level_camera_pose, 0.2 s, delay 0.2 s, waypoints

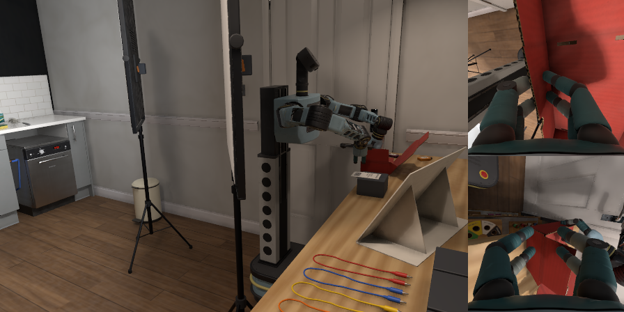R 609 474 1721, 25 65 72, 21 -76 61, 34, tips 19 -26 131, 19 25 131, -19 25 131, -19 -26 131. L 706 537 1885, -28 94 20, 76 35 -55, 0, tips 18 2 129, 19 -11 131, -19 -6 130, -19 6 129. Base. Camera 1392, -1 25 97, 100 4 0
R652618680525565572521424561034t500500500i500500500m500500500r500500500 L677634721472594520576535445000t500500500i500500500m500500500r500500500 B500500500

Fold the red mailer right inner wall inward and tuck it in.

R654618679524565572521424561035i500501500m500502501 L676635721471594520575535444000t499483490i500543462m500534473r500468478 B500501500
